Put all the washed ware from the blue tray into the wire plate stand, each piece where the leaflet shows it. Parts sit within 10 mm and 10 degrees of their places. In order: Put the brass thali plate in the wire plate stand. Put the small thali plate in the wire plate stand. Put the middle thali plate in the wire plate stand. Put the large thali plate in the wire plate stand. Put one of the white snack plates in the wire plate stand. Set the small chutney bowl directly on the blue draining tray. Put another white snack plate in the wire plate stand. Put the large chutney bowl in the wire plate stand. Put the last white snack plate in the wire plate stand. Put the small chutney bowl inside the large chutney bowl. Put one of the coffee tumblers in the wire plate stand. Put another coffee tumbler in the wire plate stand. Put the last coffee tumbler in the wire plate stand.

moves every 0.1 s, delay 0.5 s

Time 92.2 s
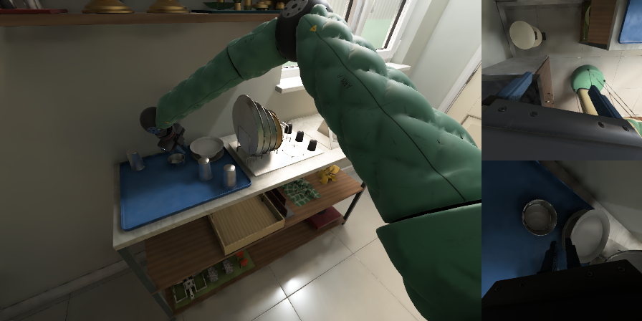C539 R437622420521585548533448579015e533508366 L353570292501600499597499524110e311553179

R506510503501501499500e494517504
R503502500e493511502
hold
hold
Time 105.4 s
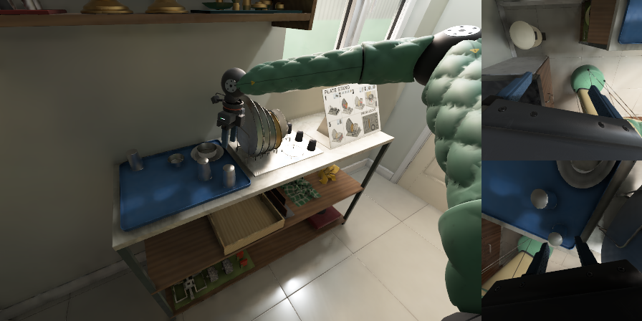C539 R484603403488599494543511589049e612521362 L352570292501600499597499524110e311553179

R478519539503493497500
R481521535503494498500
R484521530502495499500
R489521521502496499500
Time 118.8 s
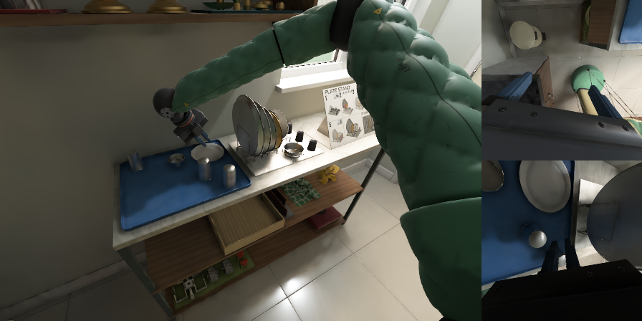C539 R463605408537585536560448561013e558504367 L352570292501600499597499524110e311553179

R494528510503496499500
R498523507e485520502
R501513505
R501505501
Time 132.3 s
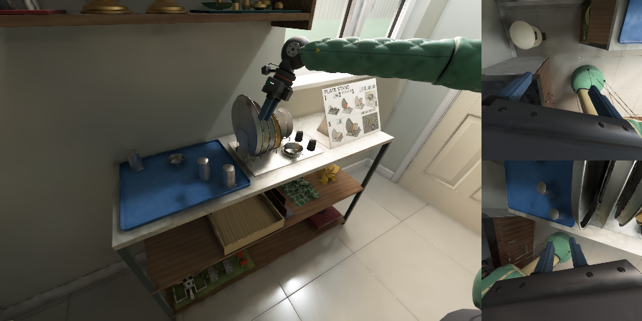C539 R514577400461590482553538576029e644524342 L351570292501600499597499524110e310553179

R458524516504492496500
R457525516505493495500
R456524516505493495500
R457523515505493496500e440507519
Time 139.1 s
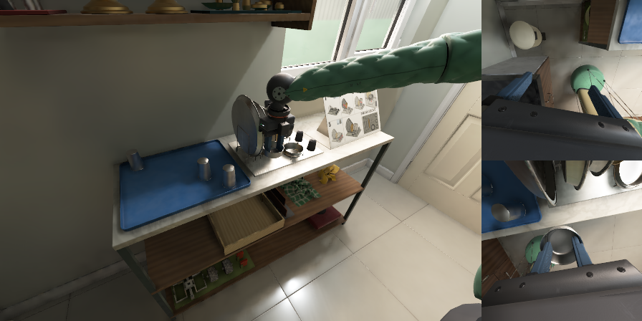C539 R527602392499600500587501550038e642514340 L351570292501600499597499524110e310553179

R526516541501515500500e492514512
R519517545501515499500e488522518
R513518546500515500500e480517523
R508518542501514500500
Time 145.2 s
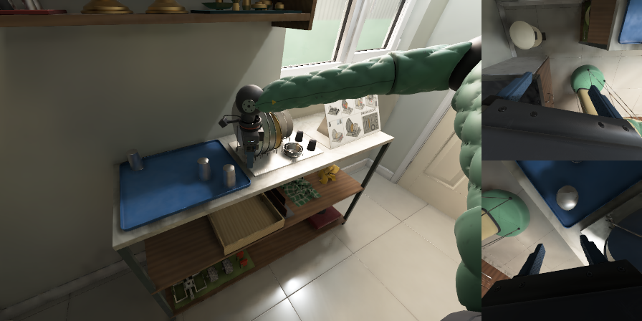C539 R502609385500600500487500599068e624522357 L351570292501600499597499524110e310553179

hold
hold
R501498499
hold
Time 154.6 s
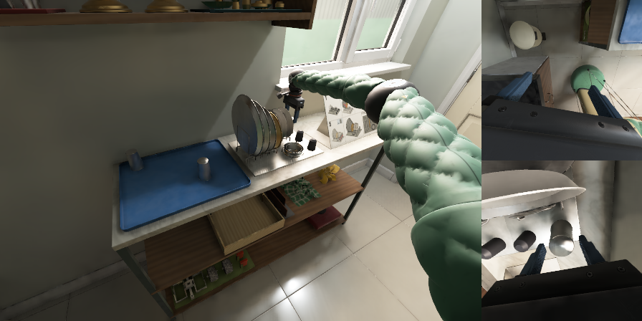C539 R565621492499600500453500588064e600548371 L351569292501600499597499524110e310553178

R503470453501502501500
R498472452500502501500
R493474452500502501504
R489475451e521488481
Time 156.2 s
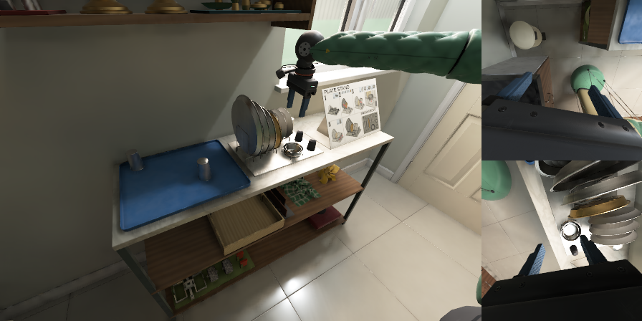C539 R548579420498600505458494591068e648520337 L351570292501600499597499524110e310553179

R455508476e467492523
R452512482499500500500e460494527
R450516487499500500500e455497529
R450519492499500500500e452500529
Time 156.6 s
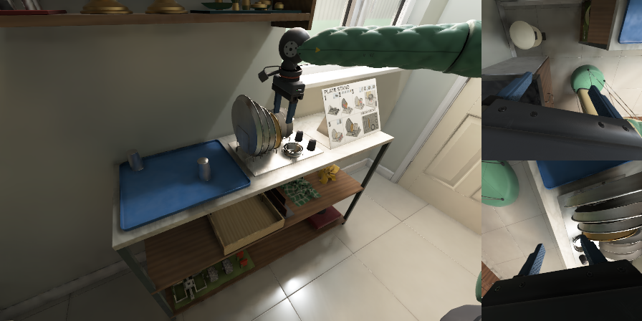C539 R532577403498600504458496591068e644516340 L351570292501600499597499524110e310553179

R450521498499501500500e451503529
R452523504e450506528
R455524509e451509526
R458525512500501501500e452511523
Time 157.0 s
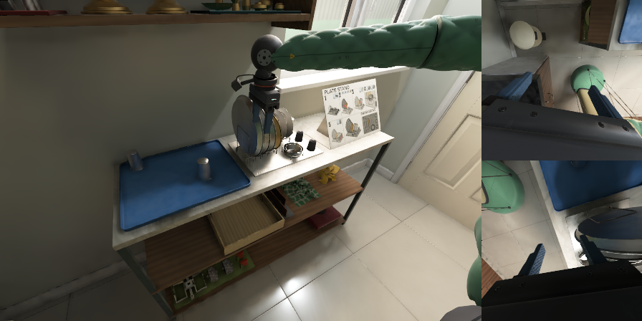C539 R512581392499600502458497591068e632512348 L351570292501600499597499524110e310553179

R459526513500501501500
R460528513
R463528512
R470526511500501500500
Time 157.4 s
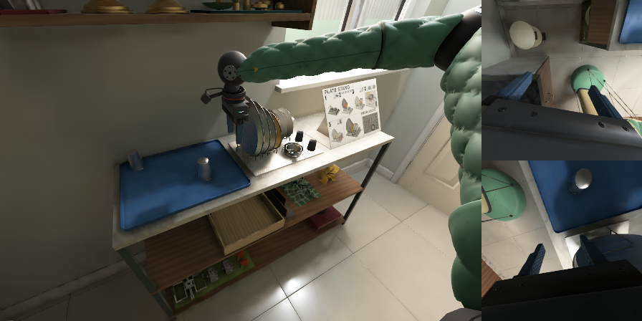C539 R493589391500600501459499591068e612512359 L352570292501600499597499524110e310553179

R480524508
R488522505
R496514502e487511505
R500506500e491506503
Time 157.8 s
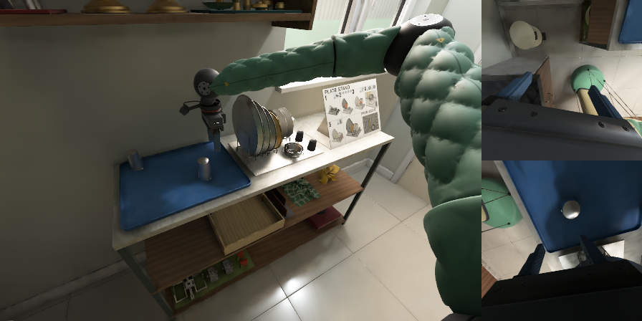C539 R471603397500600500460500592068e593517368 L352570292501600499597499524110e311553179

Re494504502
hold
hold
hold
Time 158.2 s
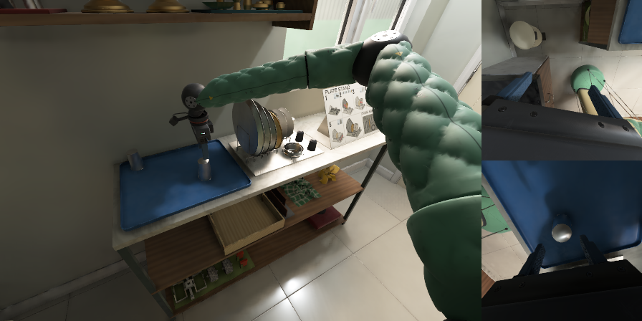C539 R461614400500600500461501592068e582524372 L352570292501600499597499524110e311553179

hold
R502498500
hold
hold
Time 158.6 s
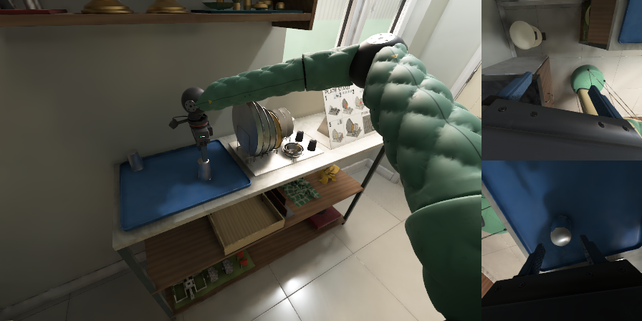C539 R461616401500600500461500592068e581525372 L352570292501600499597499524110e311553179

hold
R499506498
R498514496
R500517497
R501515499
R501515499
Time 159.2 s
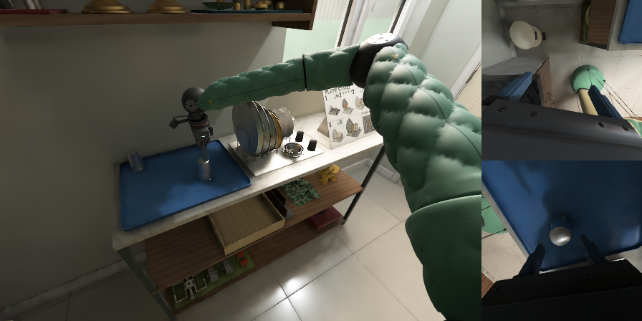C539 R461616401500600500461500592068e581525372 L352570292501600499597499524110e311553179

R501513498e492509503
R501507499e493505502
R501501499
hold
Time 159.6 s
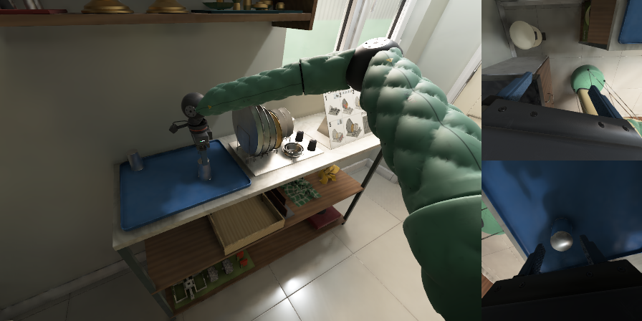C539 R460621400500600500461500592068e580527373 L352570292501600499597499524110e311553179

R501498499500500501460
R501498499500500501460
R501499499500500500460
R501499500500500500460
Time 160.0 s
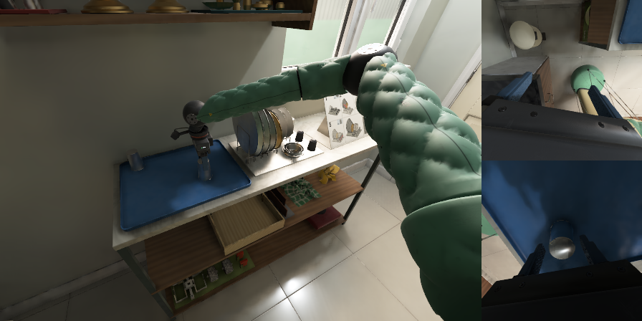C539 R460627400500600500461500592068e579530373 L352570292501600499597499524110e311553179

R501499499500500500490
R502499499500500500490
R502498499500500500490
R501493499
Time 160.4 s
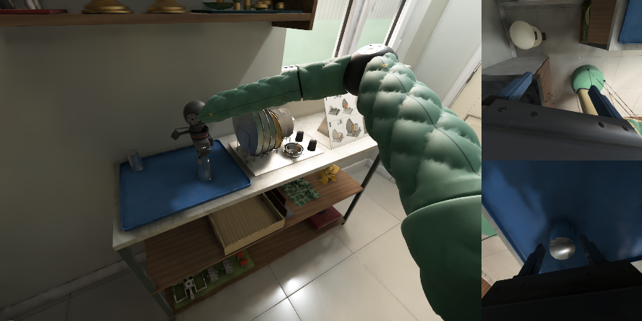C539 R460627400499600500461500592060e579530374 L352570292501600499597499524110e311553179

R501487499
R501481500
R501479500
R501482499
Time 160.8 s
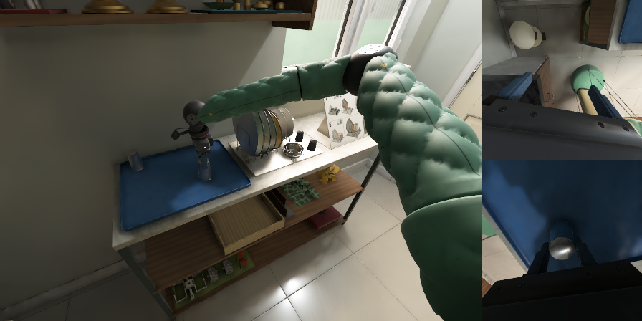C539 R460627400500600500461500592046e579530374 L352570292501600499597499524110e311553179

R502487499
R502493500
R501496500
R501498499
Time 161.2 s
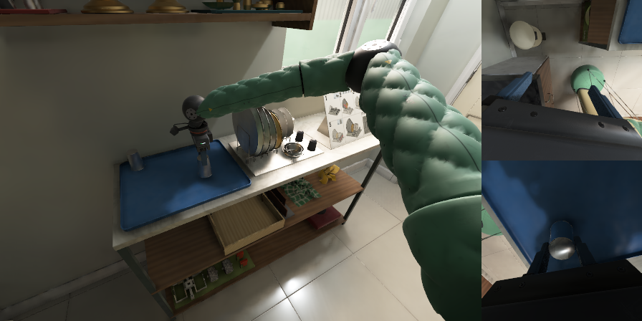C539 R460621400500600500461500592046e580528373 L352570292501600499597499524110e311553179

hold
hold
hold
R507491497500499500500
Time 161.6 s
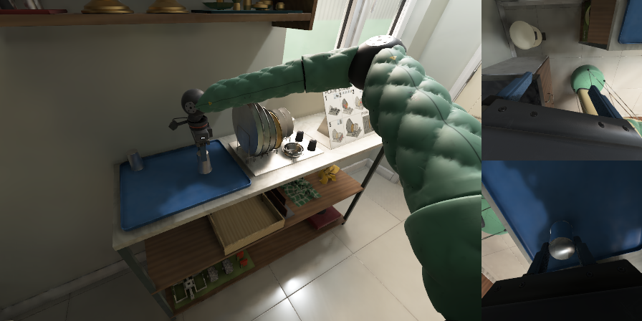C539 R460617400500600500461500592046e581526372 L352570292501600499597499524110e311553179

R516484494
R528481489500498500500e521489493
R537484484500497500500
R543484480500496500500
R547486478500495500500
R549488479500495500500
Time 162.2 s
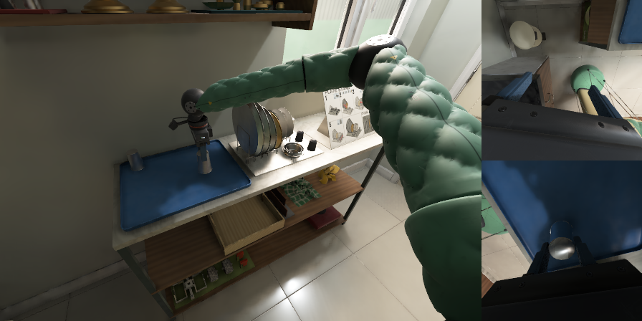C539 R461616399500600500460500592046e582525372 L352570292501600499597499524110e311553179

R549490481499496499500e542499483
R551490485499495499500e543498480
R552490491499495500500e544502478
R555490495499495500500e545506476
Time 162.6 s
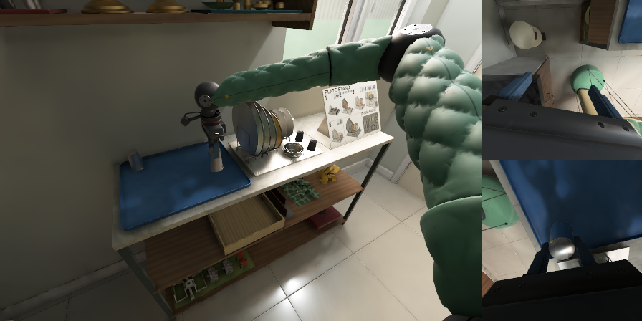C539 R475609394499600500457499590046e597520367 L352570292501600500597499524110e311553179

R555490499499495499500e541507476
R553491503500495499500e537507476
R552493508500495499500e535508476
R550493514499495499500
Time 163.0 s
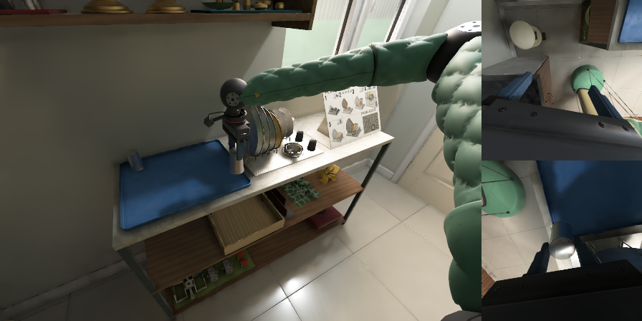C539 R493605387500600500451500587046e618519359 L352570292501600499597499524110e310553179

R547495519499495499500
R546497525499495499500
R544499530499495499500e514508489
R541499533499496499500e507504494
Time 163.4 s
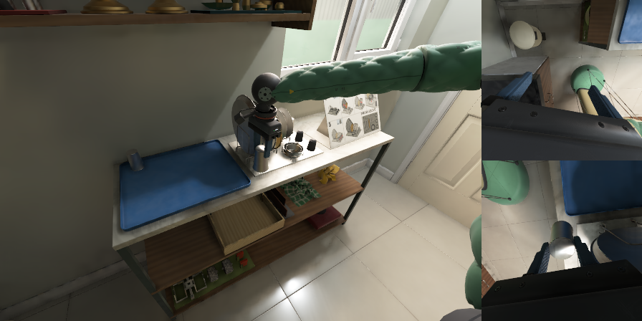C539 R519601386500600499444500583046e638521347 L351570292501600499597499524110e310553179

R540499536499496499500e503504498
R536500538500496499500e499506503
R535501541500496499500e496505506
R533502541500496499500e492503509
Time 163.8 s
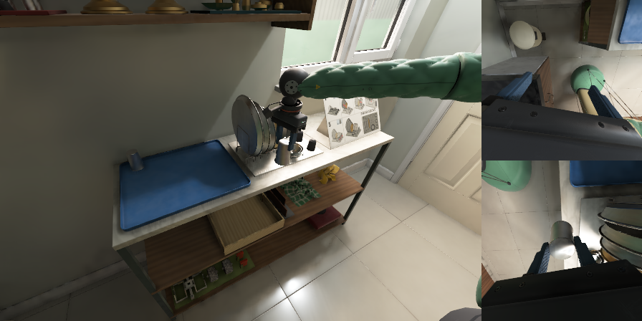C539 R537599393501600498438502578046e651526337 L351570292501600499597499524110e310553179

R531502543500496499500e489503512
R528502545501496499500e485503516
R523501545501496500500e482502518
R519501548501496500500e477503522
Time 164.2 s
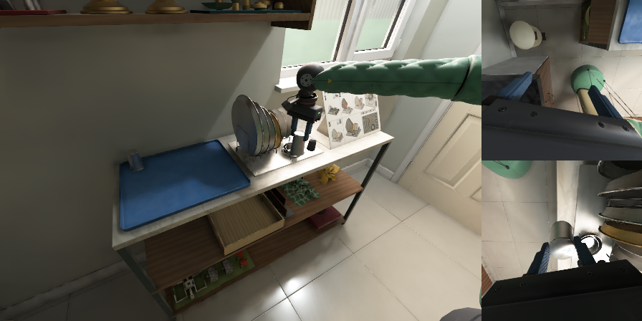C539 R556599410502600496433504574046e654528334 L351570292501600499597499524110e310553179

R513501549502495500500e473504525
R508501551503495501500e468506529
R504501551503496502500e465506529
R502503548502496502500e463508529
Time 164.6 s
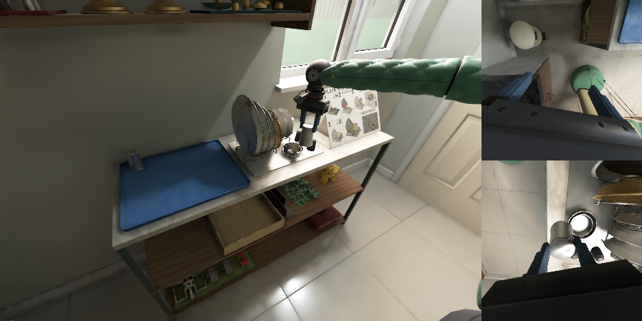C539 R569601428503600495428506569046e651530337 L351570292501600499597499524110e310553179

R500505542502496501500e463510528
R500509531502497501500e470511522
R500510518
R501506508
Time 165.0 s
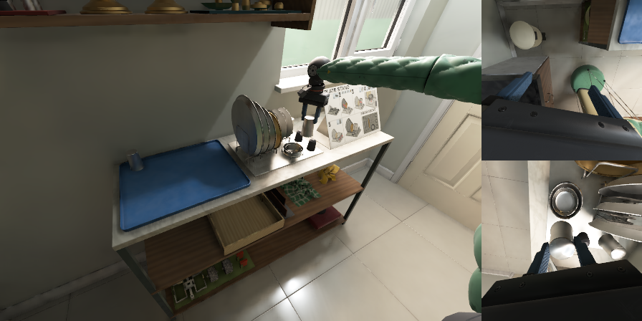C539 R575602447503600496424504565046e642531346 L351570292501600499597499524110e310553179

R500501501501500500500
R500499499
hold
hold
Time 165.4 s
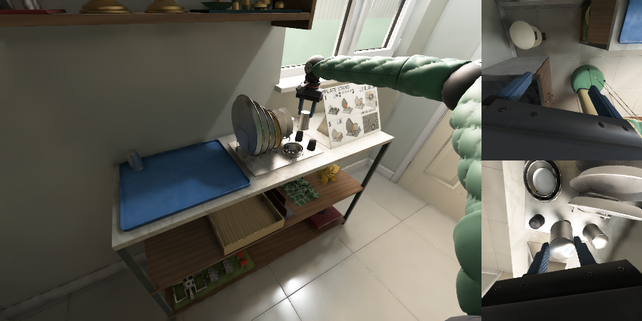C539 R577605468500600498420501560046e630534355 L351570292501600499597499524110e310553178

hold
hold
R500499498
hold
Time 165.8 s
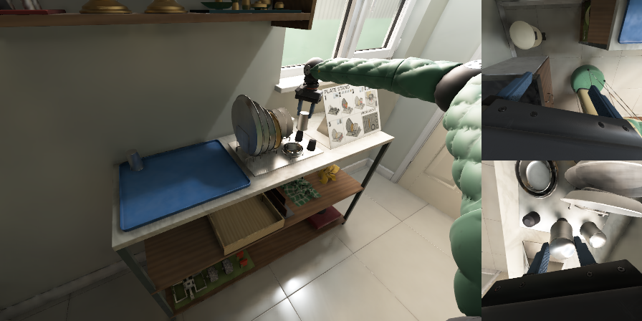C539 R576607470500600500420500560046e628535356 L351570292501600499597499524110e310553178

hold
hold
R502508499
R502517499
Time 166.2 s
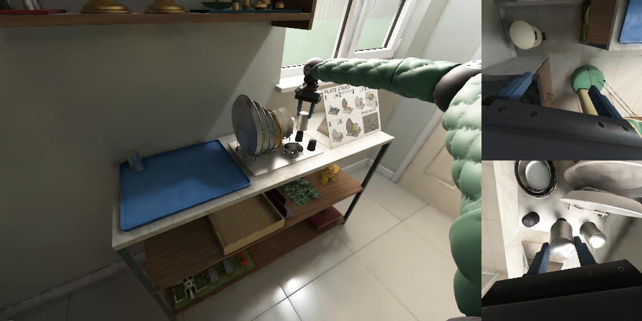C539 R576607470500600500420500560046e628535356 L351570292501600499597499524110e310553178

R502524499
R501524499
R501524498
R501519499
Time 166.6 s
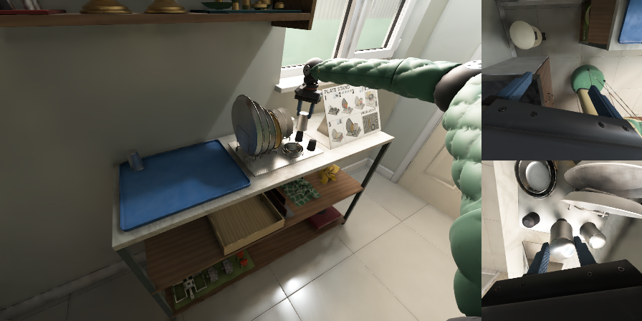C539 R576607470500600500420500560046e628535356 L351570292501600499597499524110e310553178

R501515498
R501511499
R501505499
hold
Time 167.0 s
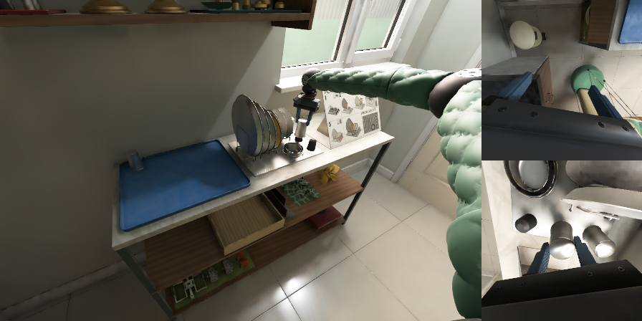C539 R576618470500600500420500560046e628539357 L351570292501600499597499524110e310553178

hold
hold
R501500499500500500518
hold
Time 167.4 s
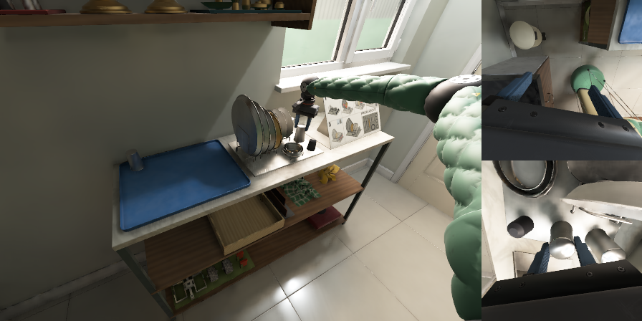C539 R576625470500600500420500560046e628543357 L351570292501600499597499524110e310553178

hold
hold
R501492499
R501481499e492492504
R501473492
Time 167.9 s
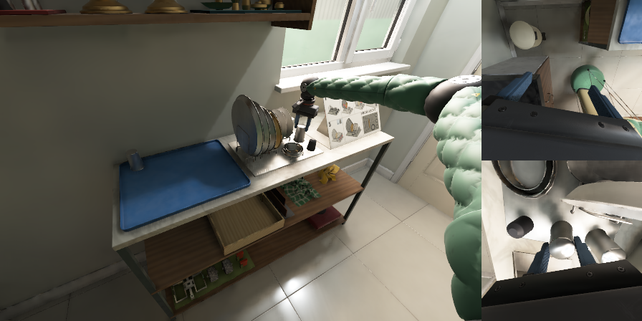C539 R576625470500600500420500560050e628543358 L351570292501600499597499524110e310553178

R501471479500501500500
R502473465500502500500
R503479455500503501500
R503482450500504501500
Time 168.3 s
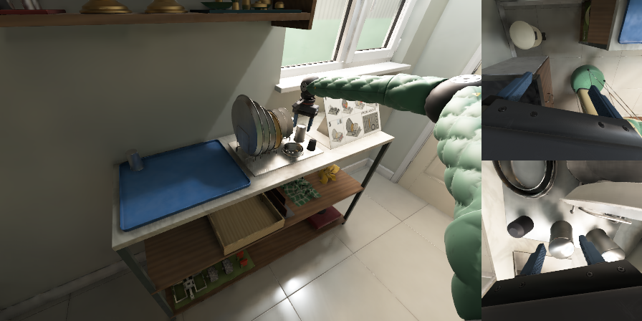C539 R576624470500600500420500560064e628543357 L351570292501600499597499524110e310553178

R503483449499504500500e529493474
R500485448499503500500e526493475
R496488448499503501500e523496477
R490490449499504501503
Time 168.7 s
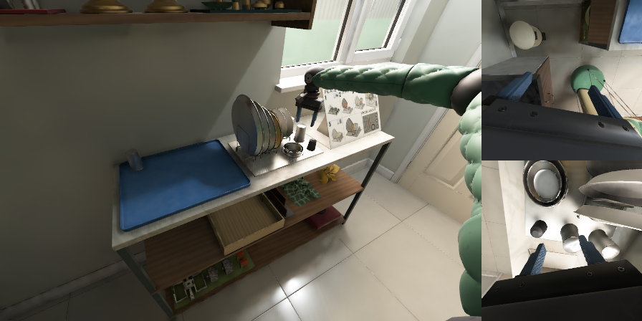C539 R576613462501600500421500561064e636536352 L351570292501600499597499524110e310553178

R482490450499504500500
R476492453500503500500
R471493454500503501500
R467495456499503501500e499495500
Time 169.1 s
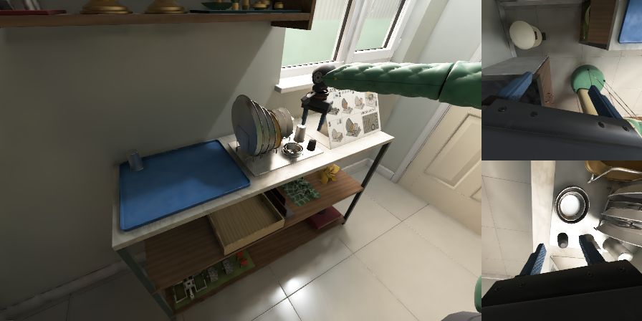C539 R576605438500600501424499566064e650532339 L351570292501600499597499524110e310553179

R463496459499502500500e493492506
R460497463499502500500e489493511
R458498465499502501500e486493514
R455498468500502501500e480491519
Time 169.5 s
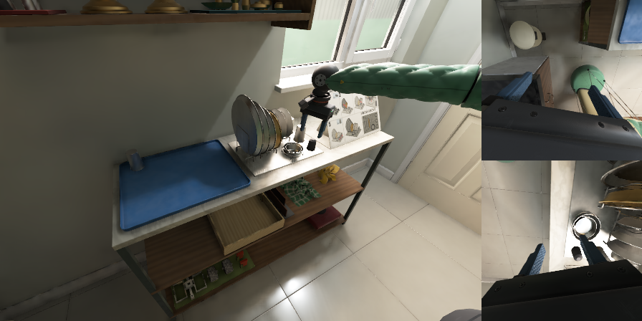C539 R568602418500600501428499569067e659532331 L351569292501600499597499524110e310553179

R454499472500502500500e475490523
R453500476500502500500e470490526
R453500479499502501500e467490527
R454501484499503501500e464491528
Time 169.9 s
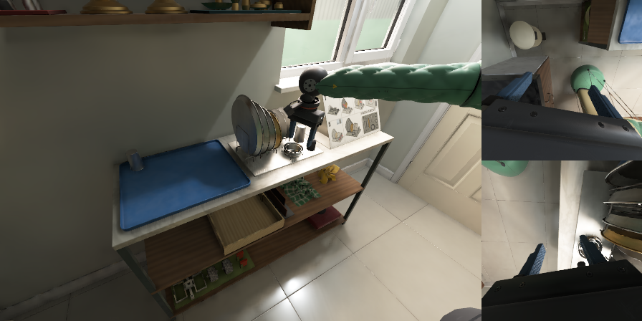C539 R551600401500600501431499572067e658530331 L351570292501600499597499524110e310553179

R452502488500503501500e461492529
R451503492e456493530
R450502495500502500500e453494530
R449503497500503500500e450495529
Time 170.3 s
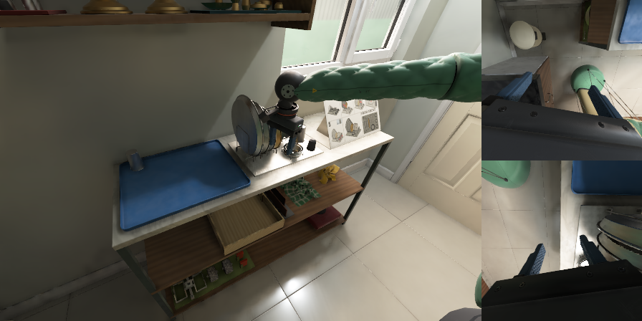C539 R531600389500600501433499574067e648525339 L351570292501600499597499524110e310553179

R448503501500503501500e448496527
R448502504500502501500
R447503507500502500500
R449504509500502500500
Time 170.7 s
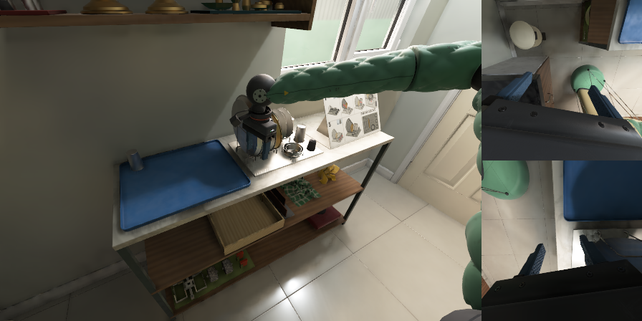C539 R509602385499600501436499577067e633521350 L351570292501600499597499524110e310553179

R450503510500502501500e445504519
R451503510501503501500e446503516
R451502511e445505514
R450501512500502501500e445507512
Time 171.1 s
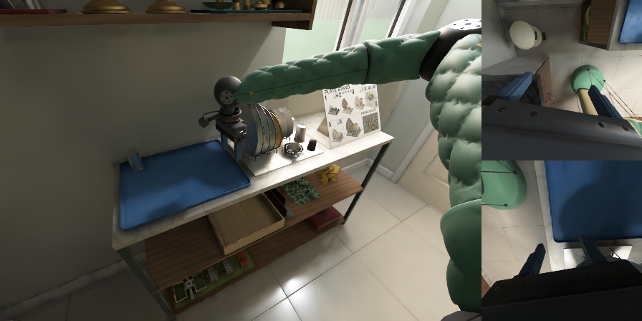C539 R486604386500600500439500579067e612518361 L352570292501600499597499524110e311553179

R451501512500502501500
R450502512500502500500
R451501513501503500500
R450500514
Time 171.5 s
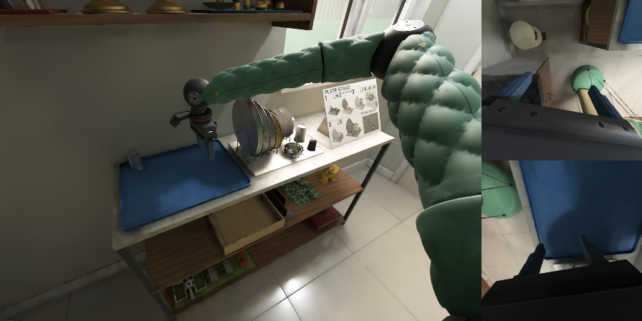C539 R464606390500600500442500581067e589519369 L352570292501600499597499524110e311553179

R451499514501502501500
R452499514500502501500e442511498
R452499514500502500500e440512495
R452500515501502500500
